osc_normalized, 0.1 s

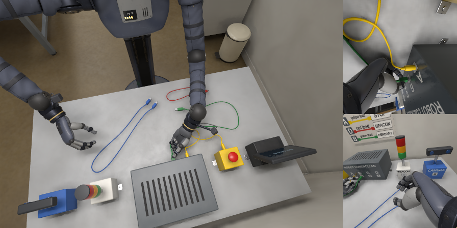R 496 -302 134, 18 67 -72, 97 -26 0, 26, tips 15 26 124, 21 67 125, 4 68 125, -12 68 122, -28 70 109. L 652 1 44, 64 -77 -2, 6 2 100, 2, tips 14 -33 124, 16 -56 126, 6 -45 64, -10 -42 57, -22 -41 52. Base. Camera 758 -65 826, -36 13 -92, 29 96 2

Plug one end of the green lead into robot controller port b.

[0.000, 0.000, 0.000, 0.000, 0.000, 0.000, 0.47, 0.000, 0.000, 0.000, 0.000, 0.000, 0.000, 0.000, 0.000, 0.000, 0.000, 0.000, 0.000, 0.000, 0.000, 0.000, -0.006, 0.004, 0.004, 0.000, 0.000, 0.000, 0.81, 0.000, 0.017, 0.006, -0.007, -0.017, 0.006, 0.000, 0.006, 0.005, 0.000, -0.005, -0.006, 0.000, 0.003, 0.013, 0.000, 0.000, 0.000]
